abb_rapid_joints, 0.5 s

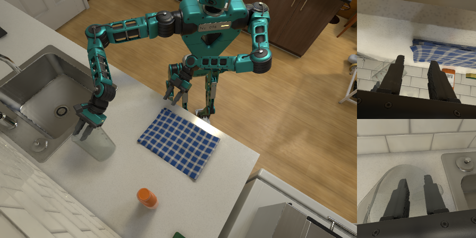R joints 88 87 -88 95 40 -67 -121, 480 -641 142, 48 -65 -59, -70 -69 19, 27. L joints 94 -15 -109 105 -151 62 -84, 328 -250 58, 52 -62 -59, 77 64 -1, 41. Torso joints 212. Camera 865 -345 933, -44 12 -89, 19 98 4
T_ROB_R: MoveAbsJ [87.7,86.8,-88.4,94.8,39.5,-66.9,-120.9], vmax, fine, tool0;
T_ROB_R: g_MoveTo 27.0;
T_ROB_L: MoveAbsJ [93.6,-14.8,-109.0,104.9,-151.0,61.9,-84.2], vmax, fine, tool0;
T_ROB_L: g_MoveTo 40.5;
Set_torso [211.9];

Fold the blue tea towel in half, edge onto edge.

T_ROB_R: MoveAbsJ [89.9,78.2,-86.4,85.1,49.7,-76.0,-131.6], vmax, fine, tool0;
T_ROB_R: g_MoveTo 27.2;
